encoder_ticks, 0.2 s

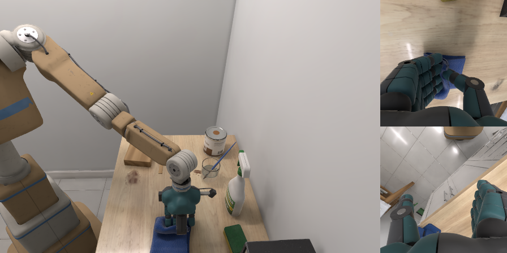R joints 55 15 62 18 -115 -81, 660 -242 1108, 0 0 -100, 0 100 0, 156, tips 0 -96 181, 43 93 184, 14 93 184, -14 93 184, -43 93 184. L joints 55 20 32 27 -80 131, 716 300 966, 14 -14 -98, 70 -69 20, 0, tips 0 12 177, 43 -14 183, 14 -14 183, -14 -14 183, -43 -14 183. Torso joints 689. Camera 982 -21 1757, -48 61 -63, 75 65 6
2671,2224,2756,2250,740,1129,156,0,-96,181,43,93,184,14,93,184,-14,93,184,-43,93,184,2673,2275,2412,2359,1143,3542,0,0,12,177,43,-14,183,14,-14,183,-14,-14,183,-43,-14,183,689

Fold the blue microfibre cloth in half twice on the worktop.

2670,2224,2756,2250,739,1129,156,0,-96,181,43,93,184,14,93,184,-14,93,184,-43,93,184,2671,2275,2416,2359,1142,3544,0,0,0,171,43,-7,180,14,-7,180,-14,-7,180,-43,-7,180,689
